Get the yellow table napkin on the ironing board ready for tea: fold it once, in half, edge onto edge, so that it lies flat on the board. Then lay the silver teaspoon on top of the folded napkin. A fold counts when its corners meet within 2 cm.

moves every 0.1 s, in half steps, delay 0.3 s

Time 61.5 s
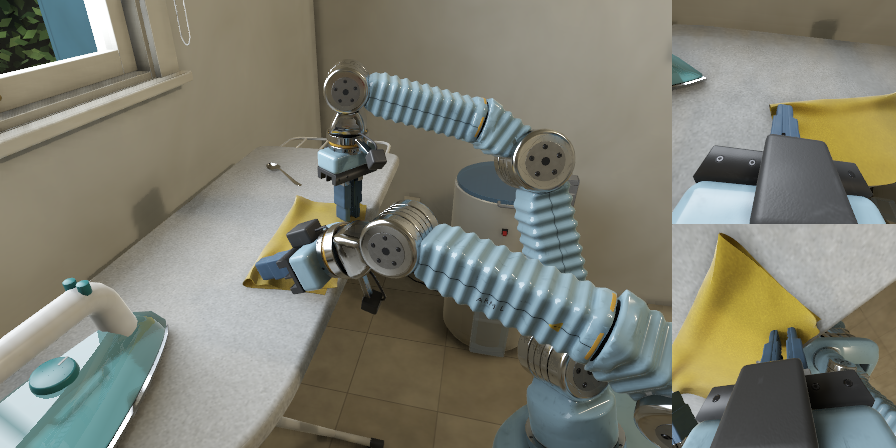C529 R500602435498600503577500564012e576573425 L469597388422545544549500587000e581593324

R510498499 L486498503
R511498498 L482498505
R511498498 L482498505
R508498498
R506496499
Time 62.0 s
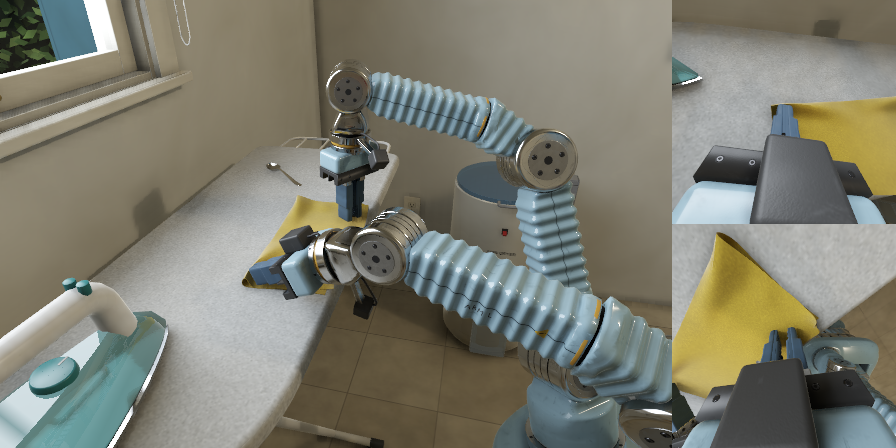C529 R502602435498600503577500564012e577573425 L465598389422545544549500587000e578597327

R506490499 L501494498
R502482501 L502488497
R495468508 L508476498
R486460522 L518468495
R472460547 L534468491
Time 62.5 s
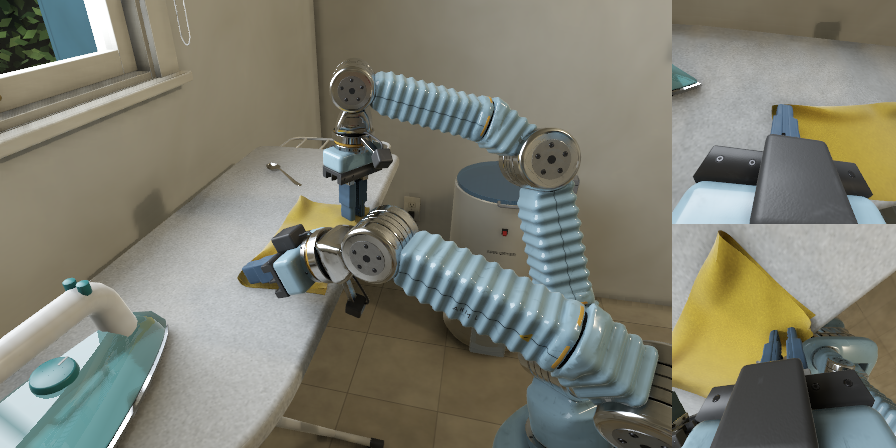C529 R503600435498600503577500564012e577573425 L464598389422545544549500587000e576600329

R464466560 L545474486
R474478545 L536484488
R490490520
hold
R502498501502500501500
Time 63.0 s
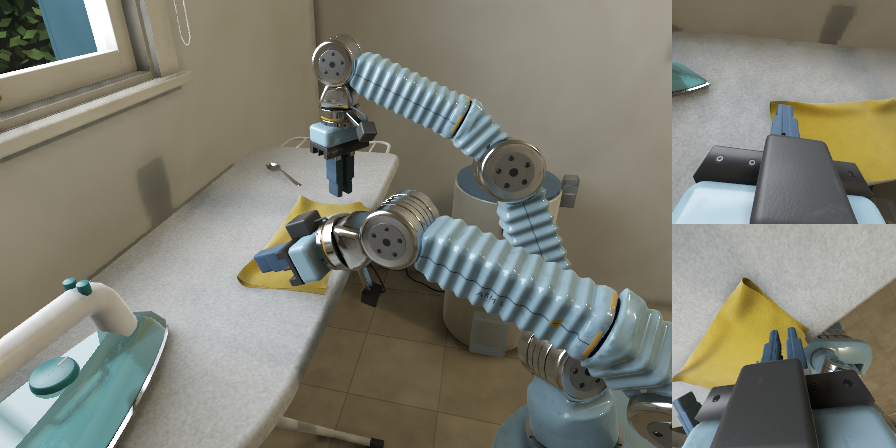C529 R496593445498600502577500564012e562576421 L471592387422545544549500587000e582591324

hold
hold
R517506470 L523502501
R531518444 L545508500
R537528438 L553516499
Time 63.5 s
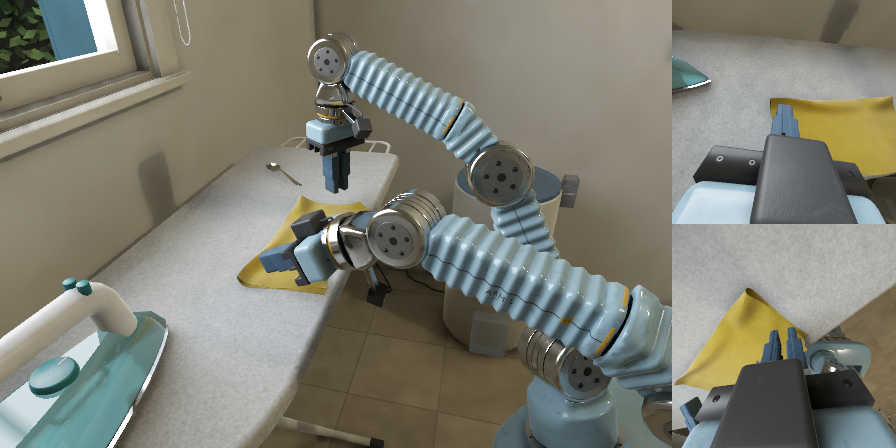C529 R496593446498600503577500564012e561576421 L471592387422545544549500587000e583591324

R528534453 L542526498
R515530474 L523526501
R509520489 L512516500
R504510498 L504506498
R502502501
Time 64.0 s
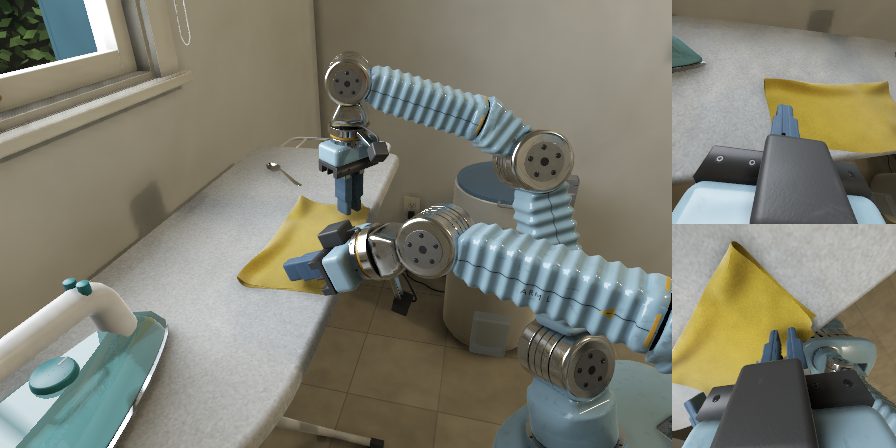C529 R502600435498600503577500564012e576573425 L480597387422545544549500587000e592582318

R500498504 L504500500
R499498509 L505500503
R498498511 L507498504
R499498509 L507498504
R500498507 L507498504
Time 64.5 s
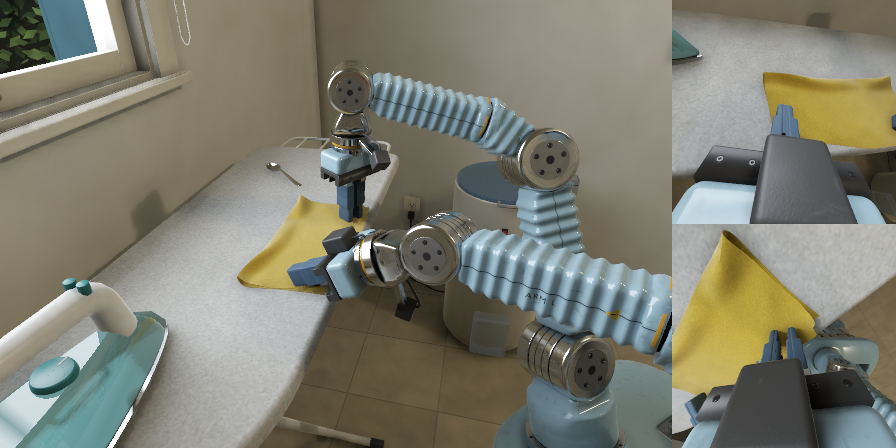C529 R502602435498600503577500564012e577573425 L480598387422545544549500587000e593582318

R502496504
R502490501 L502494501
R502482501 L503488499
R496468509 L503478499
R491458525 L504468498
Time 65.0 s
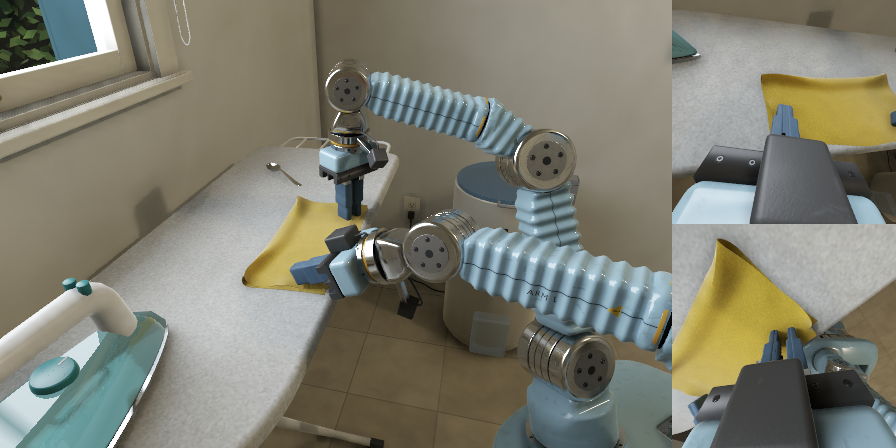C529 R501601437498600503577500564012e576573425 L481598388422545544549500587000e593582318

R479460548 L503468499
R471466560 L503472499
R478480545 L502482501
hold
hold
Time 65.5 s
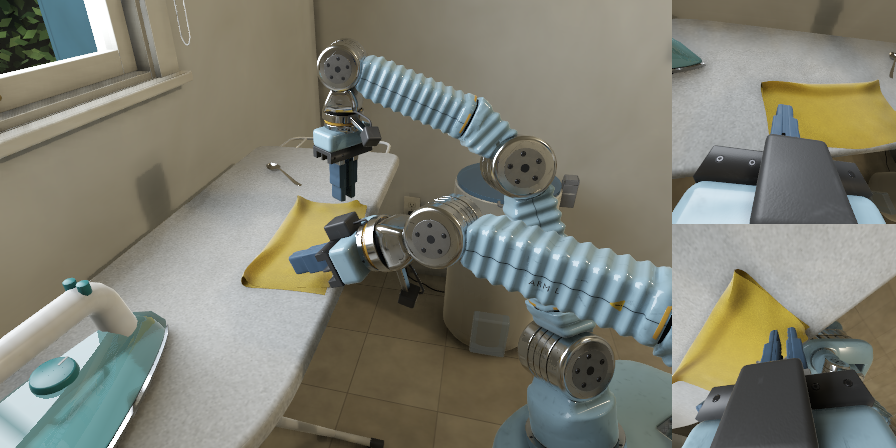C529 R497593445498600502577500564012e564575422 L481593388422545544549500587000e592582319

R503496499
hold
R489496517506500506523 L514492490
R468496546516502512500 L534482472
R448496569525504521500 L551472457
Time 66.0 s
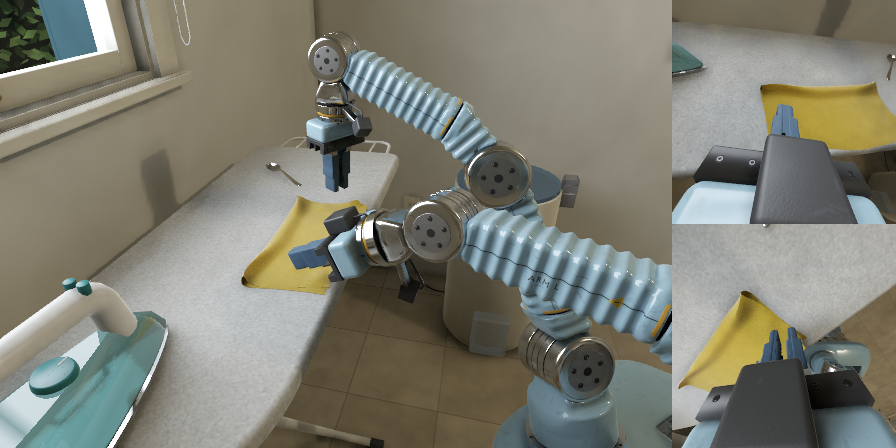C529 R496593447498600503577500564012e560576421 L481592388422545544549500587000e592582319

R438496581530504524500 L561468449e553466446
R436494585531502525500 L566470450e555470447
R435494587533504526500 L562470452e555474452
R439492580531504525500 L555474459
R445490574528502523500 L548476462
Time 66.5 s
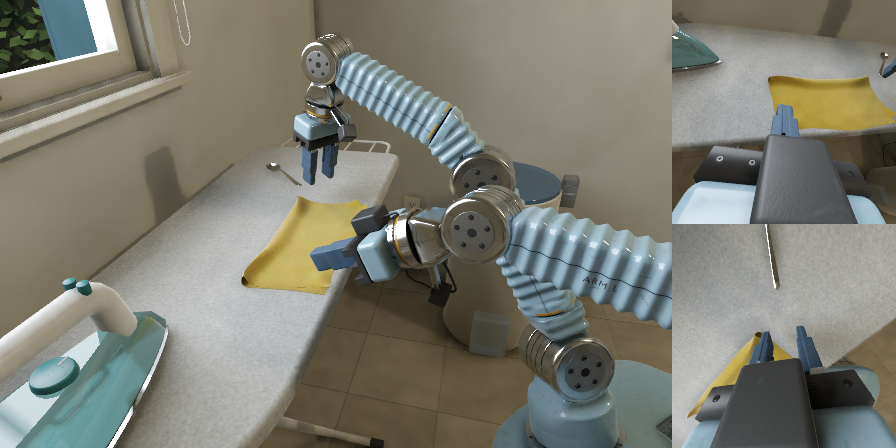C529 R483593464483596522578500562035e554580422 L493586378422545544549500587000e604575308

R452490564525502521500 L542478465
R461492553521502519500 L536480473
R475494536516502512500 L526486481
R488494519 L514492490
L505496496
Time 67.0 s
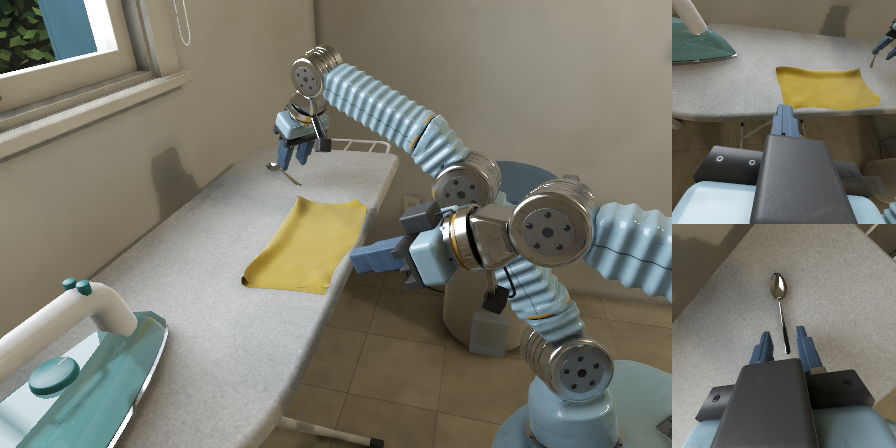C529 R470592481468584543580500560035e550582423 L504581369422545544549500587000e615571300

R500494500
hold
hold
hold
hold
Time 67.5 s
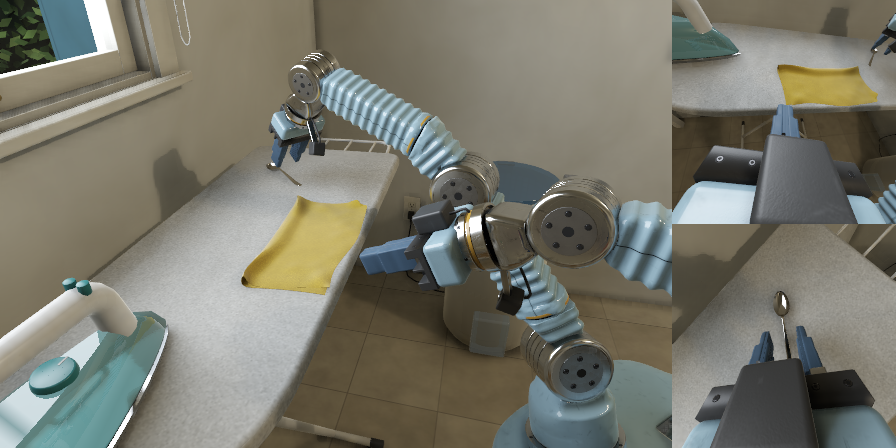C529 R468592483466582546580500560035e549583423 L506581368422545544549500587000e617570299

R495518508
R487538520
R485544524
R489530517
R495514508
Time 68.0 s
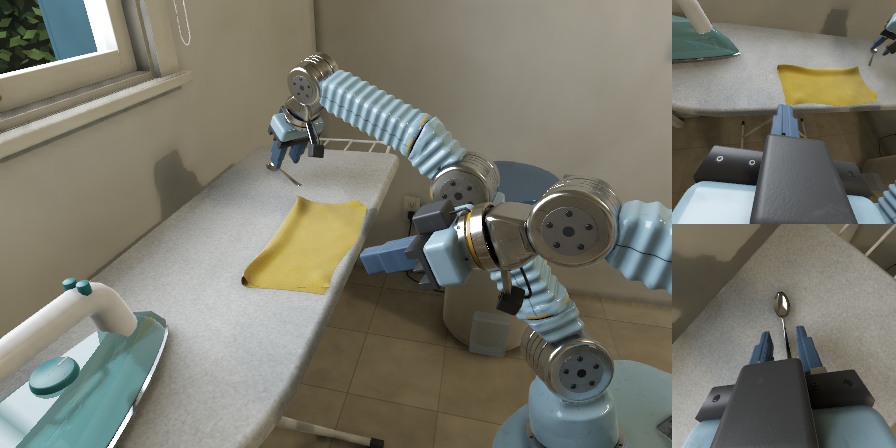C529 R466596485466582546580500560035e549583424 L506581368422545544549500587000e617570299

hold
hold
hold
R504496498499500502493
hold
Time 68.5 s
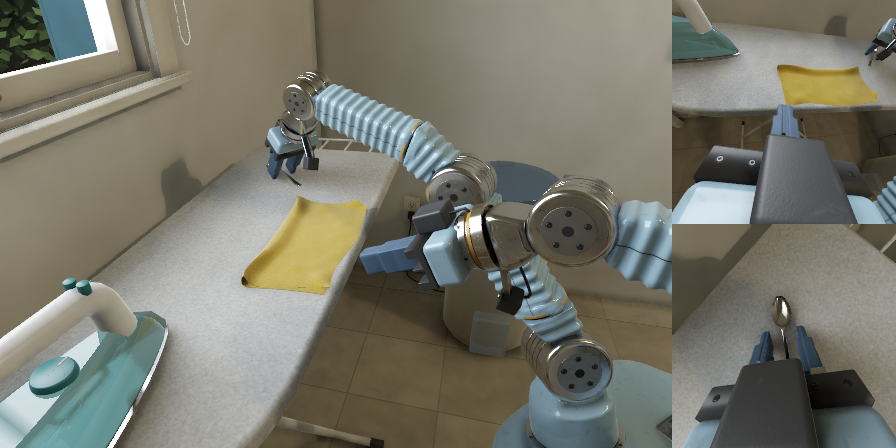C529 R464600488466582546580500560035e548584424 L506581368422545544549500587000e617570299

hold
R501496498500500500493
hold
R503496499500500500493
hold
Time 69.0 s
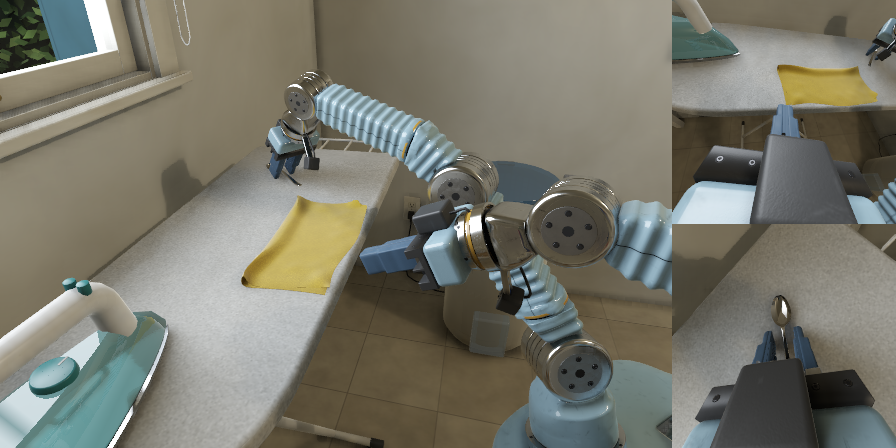C529 R464600488465582545580501560021e549583424 L506581368422545544549500587000e617570299

R503496499502500501495
hold
R503496499500500500497
hold
hold
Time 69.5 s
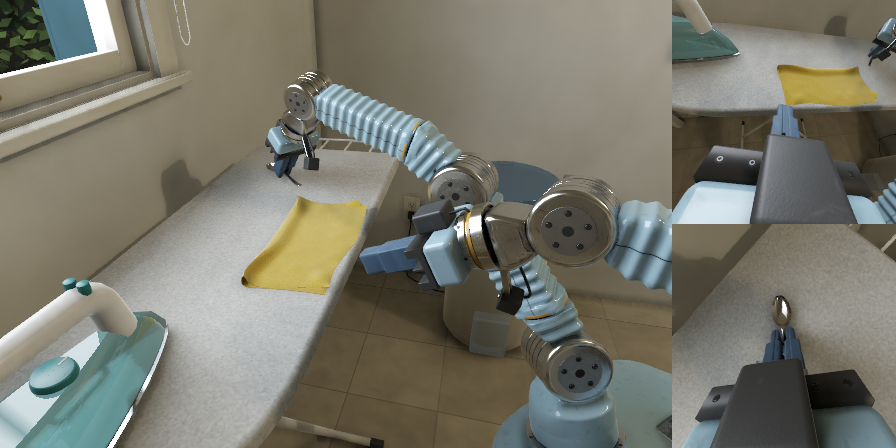C529 R464600488465582546580501560009e549583424 L506581368422545544549500587000e617570299

hold
R503496499500500500497
hold
hold
R513466480500502500504
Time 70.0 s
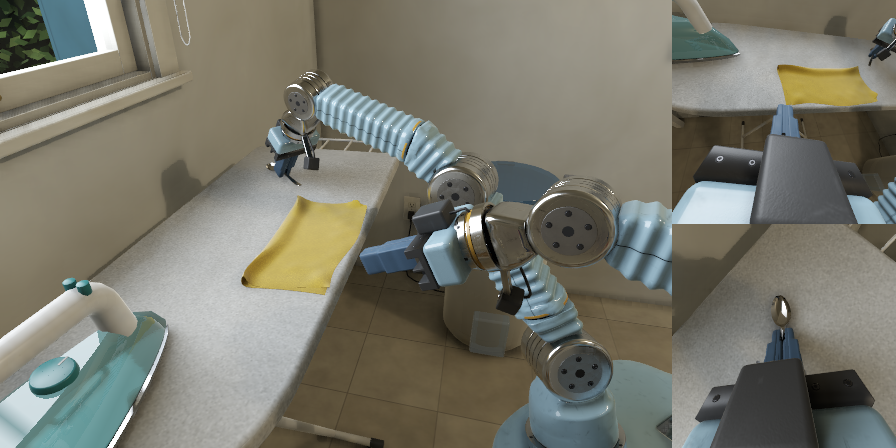C529 R464600488465582546580500560005e549583424 L506581368422545544549500587000e617570299

R524440459500506500500
R533434431500510500500
R536452411500514500500
R535472397500518500500
R536488392500520500500
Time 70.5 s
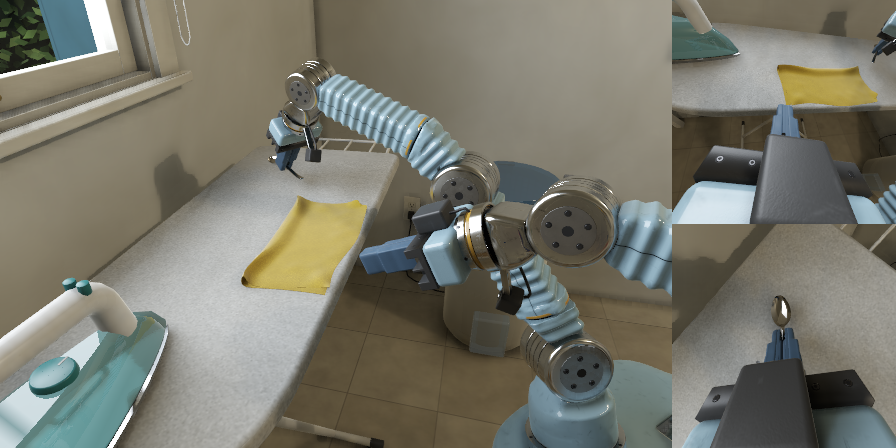C529 R468592480467582547582500557005e551581422 L506581368422545544549500587000e617570299

R533496390498518499500
R534496388498518499500
R534496388498520499500
R534498388500520500500
R533498390500520500500
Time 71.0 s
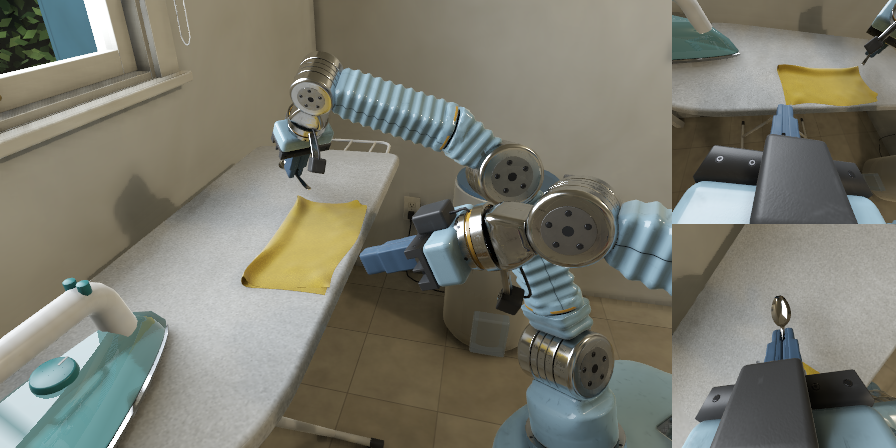C529 R476589454474582552590501544005e563574418 L506581368422545544549500587000e617570299

R533498393498518499500
R530504405498518499500
R526514419498516499500
R520532439501512498500
R513544461501508498500
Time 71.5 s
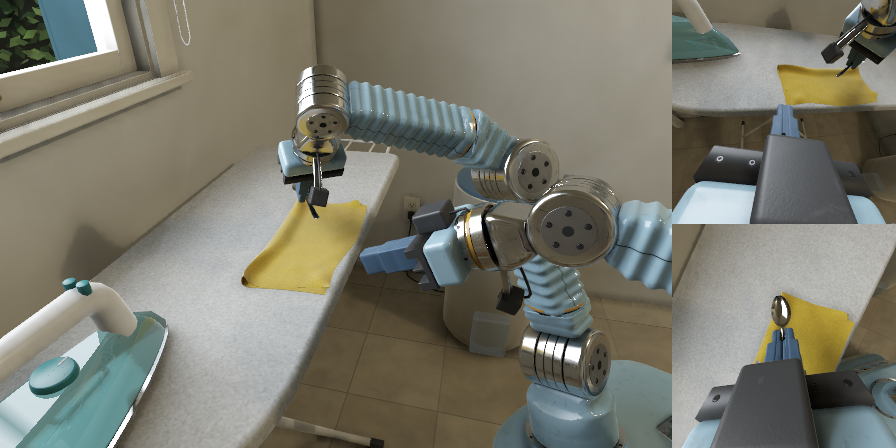C529 R483589428482582555596501529005e565573414 L506581368422545544549500587000e617570299

R509544479
R508534488497504501500
R504516493
hold
R503498499
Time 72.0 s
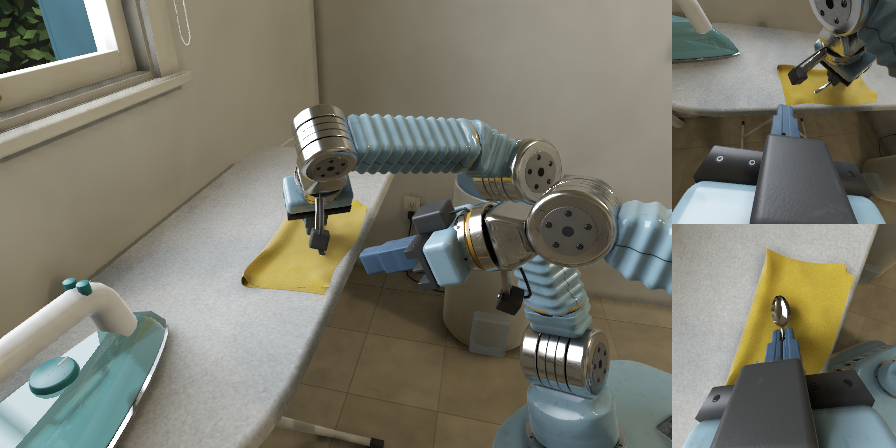C529 R486599418487582556598500522005e565572414 L506581368422545544549500587000e617570299

hold
R503496499
R503496499500500500525
hold
R503496499
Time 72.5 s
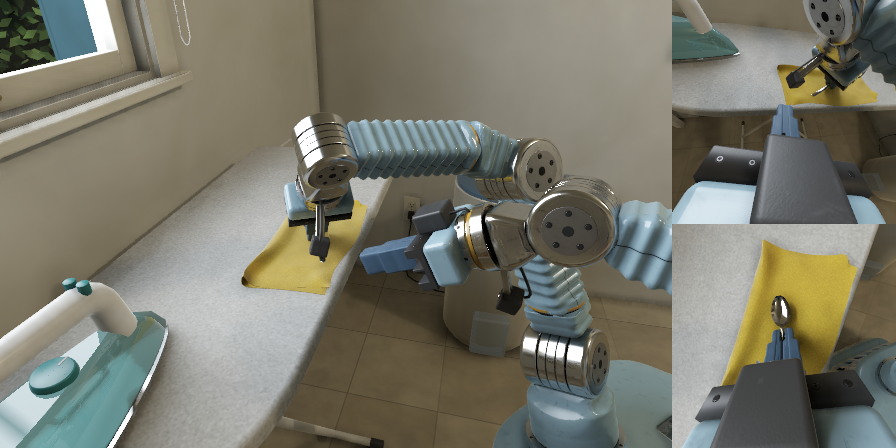C529 R486600418487582556598501522005e566572414 L506581368422545544549500587000e617570299

hold
hold
hold
R504466491
R509436482
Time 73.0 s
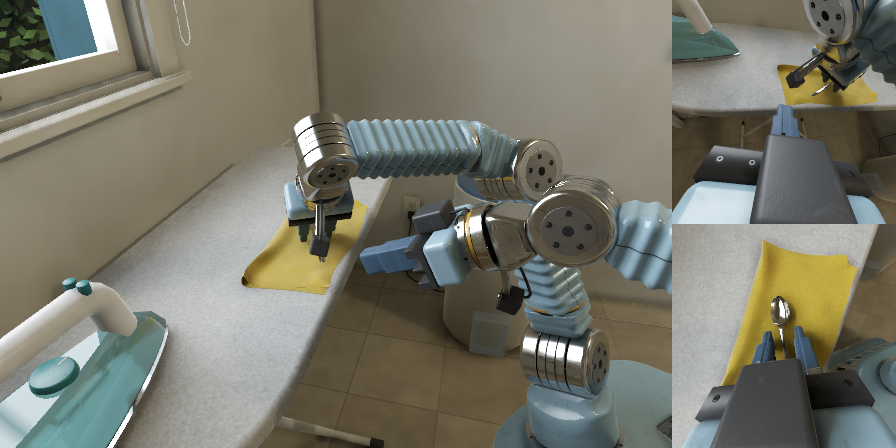C529 R486600418487582556598501522030e566572414 L506581368422545544549500587000e617570299

R530422479
R549428484
R547448490
R534472496e517494499
R524488499e520494499
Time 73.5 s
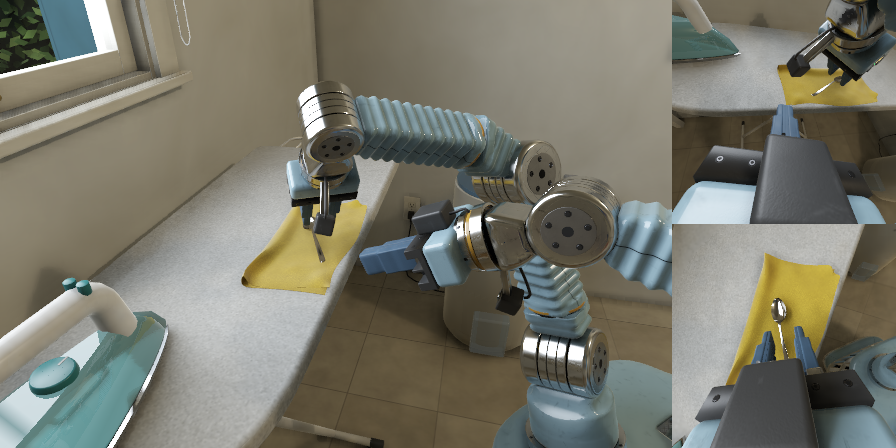C529 R491587415487582556598501522030e565572411 L506581368422545544549500587000e617570299

R525490497e520494499
R524492499e519494500
R523492498e518494497
R524490499e519494496
R524490499e521494497
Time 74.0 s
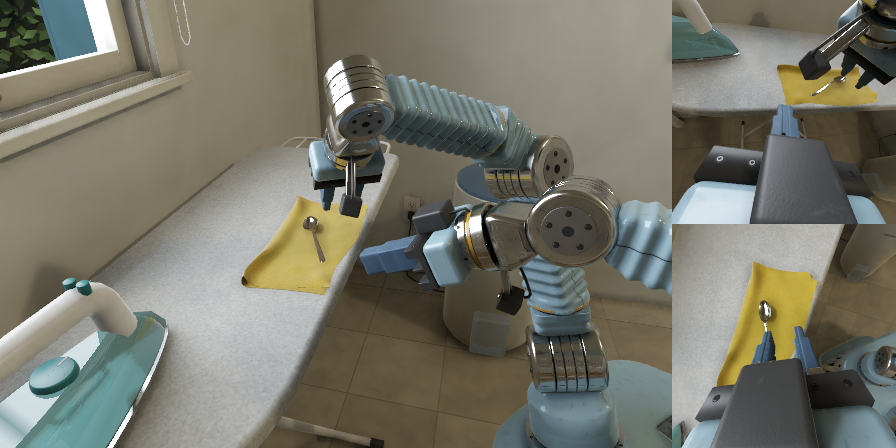C529 R498583414487582556598501522030e570571412 L506581368422545544549500587000e617570299

R526490500e524494496
R534488498e532492494
R546486499501500498500e551488480
R552484500e563486465
R556482502e570488454
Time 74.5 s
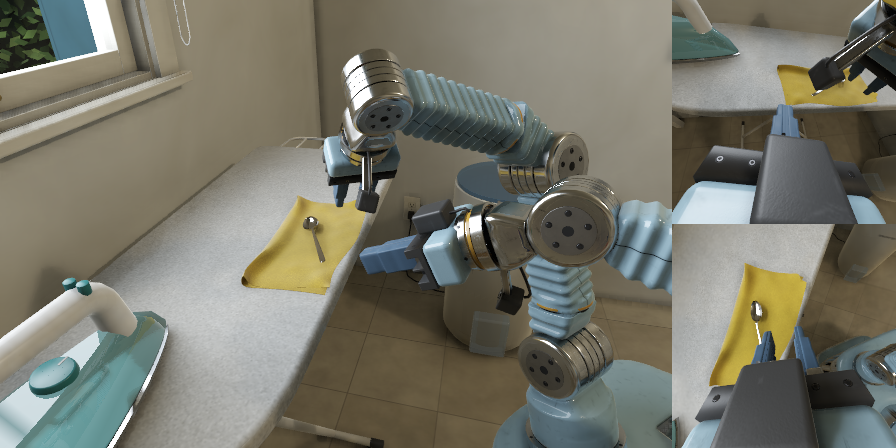C529 R503581414487582556598501522030e576569411 L505581368422545544549500587000e617570299

R562480500e572492447
R567478500e572496444
R560480498e561500449
R546486499e543502463
R524490499
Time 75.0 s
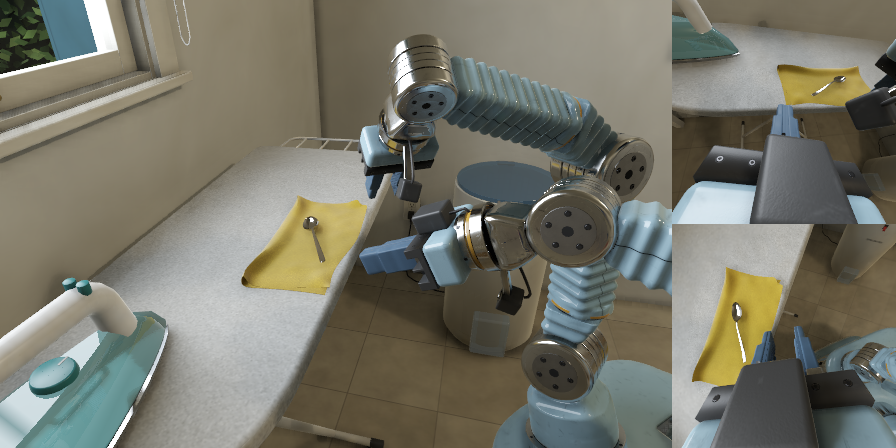C529 R518577414487582556598500522030e594566400 L506581368422545544549500587000e617570299

R510494499500500500500
hold
hold
L503496499500500500530
hold
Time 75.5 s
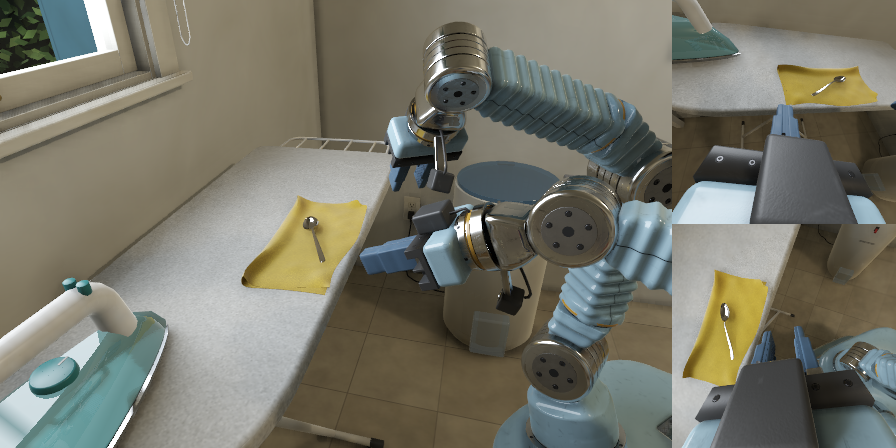C529 R523576414487582556598500522030e599567395 L506581368422545544549500587000e617570299

hold
hold
hold
hold
hold
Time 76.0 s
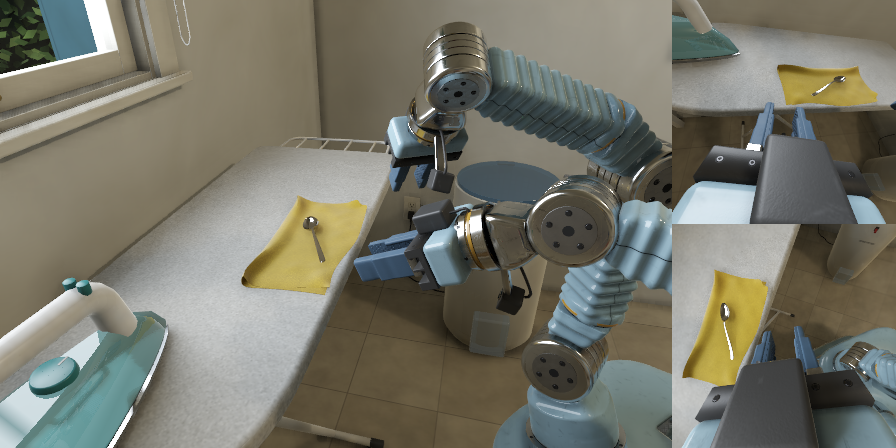C529 R523576414487582556598500522030e599567395 L506580368422545544549500587030e617570299

hold
hold
hold
hold
hold
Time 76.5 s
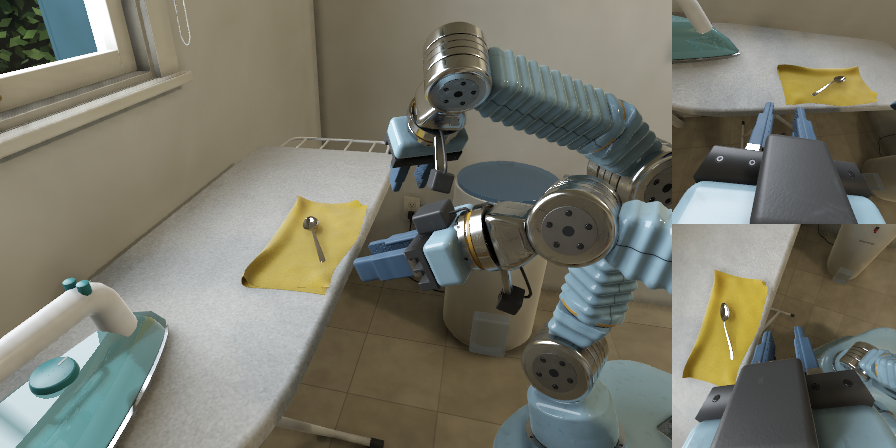C529 R523576414487582556598500522030e599567395 L506580368422545544549500587030e617570299

hold
hold
hold
hold
hold
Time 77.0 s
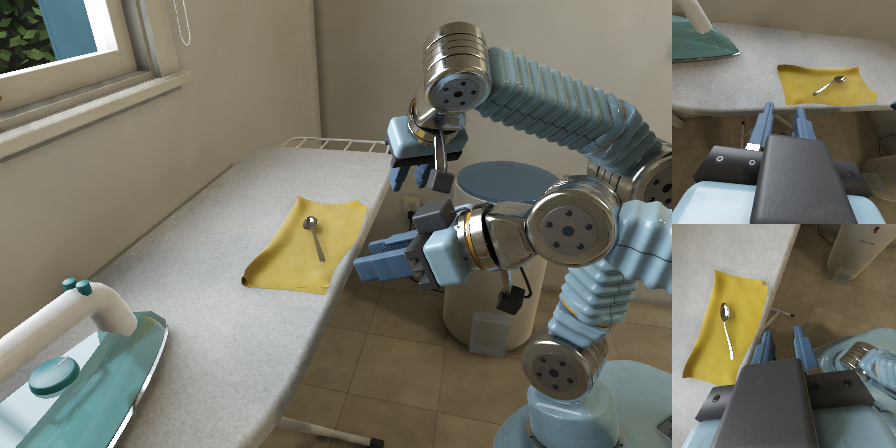C529 R523576414487582556598500522030e599567395 L506580368422545544549500587030e617570299

hold
hold
hold
hold
hold
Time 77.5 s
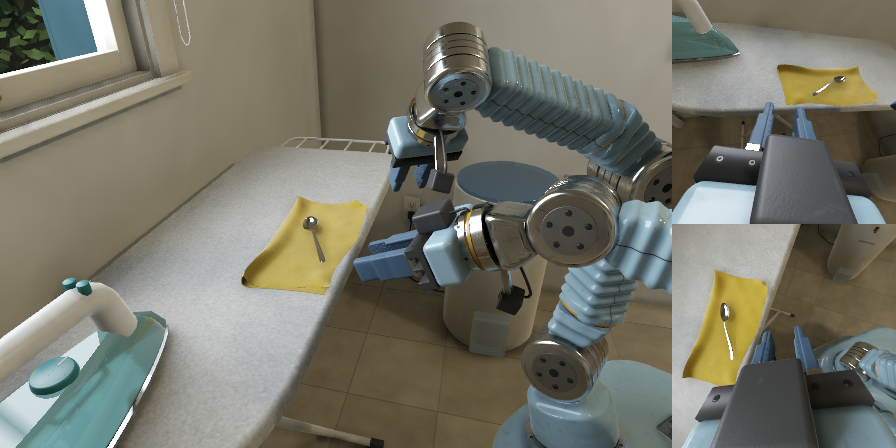C529 R523576414487582556598500522030e599567395 L506580368422545544549500587030e617570299

done
